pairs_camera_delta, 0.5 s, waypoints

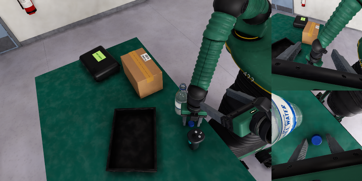R 277 162 921, 14 62 77, 98 3 -20, 56. L 259 29 586, -33 -34 88, 89 -42 17, 92. Camera 1696, -14 -62 -77

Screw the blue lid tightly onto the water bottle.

R: position x=+0 y=+0 z=+0 rotation rx=-0.3 ry=+0.3 rz=-0.2 grip=-56
